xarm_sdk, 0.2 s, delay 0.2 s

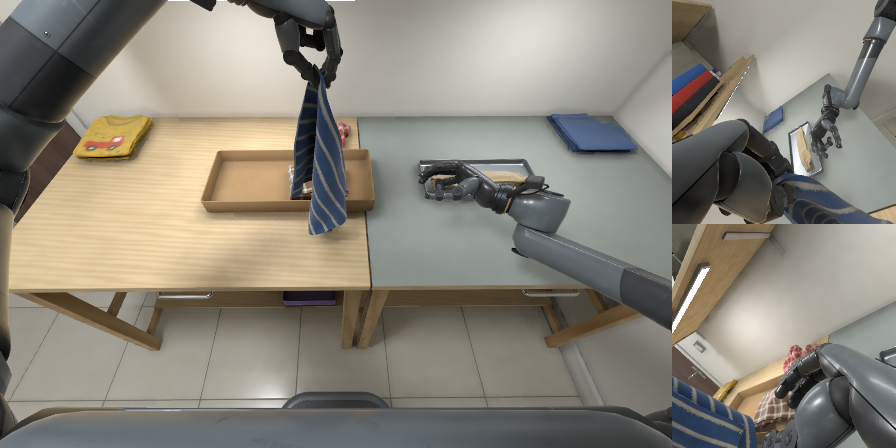R 560 -206 171, -8 97 -21, 100 8 0, 34, tips 17 22 124, 26 72 124, 6 72 125, -13 40 67. L 561 29 408, 6 -14 -99, -23 96 -15, 0, tips 17 -44 121, 25 -59 124, 6 -53 122, -14 -43 56. Base. Head 0 54. Camera 123 0 634, 58 0 -81, 0 -100 0
right.set_servo_cartesian([559.8, -206.1, 170.6, -179.2, -77.7, 93.8])
right.set_gripper_position(302)
right.move_thumb(16.5, 21.7, 123.6)
right.move_index(25.8, 72.1, 124.3)
right.move_middle(5.6, 72.3, 124.7)
right.move_ring(-13.1, 40.3, 67.1)
left.set_servo_cartesian([560.6, 28.6, 408.0, -171.6, 1.5, -166.1])
left.set_gripper_position(0)
left.move_thumb(17.2, -44.1, 121.2)
left.move_index(24.6, -58.6, 124.1)
left.move_middle(5.6, -53.3, 122.4)
left.move_ring(-13.5, -42.5, 56.1)
base.move(0.0, 0.0, 0.0)
head.move(-0.1, 54.4)

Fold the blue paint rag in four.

right.set_servo_cartesian([559.8, -206.1, 170.7, -179.2, -77.7, 93.8])
right.set_gripper_position(301)
right.move_thumb(16.7, 21.9, 123.6)
right.move_index(26.3, 72.1, 124.3)
right.move_ring(-13.3, 40.7, 66.5)
left.set_servo_cartesian([558.4, 29.5, 407.1, -171.1, 0.9, -178.5])
left.move_thumb(21.4, -72.7, 105.2)
left.move_index(23.6, -40.6, 116.5)
left.move_middle(5.6, -41.5, 115.5)
left.move_ring(-13.4, -42.6, 56.0)
base.move(-0.1, 0.0, 0.0)
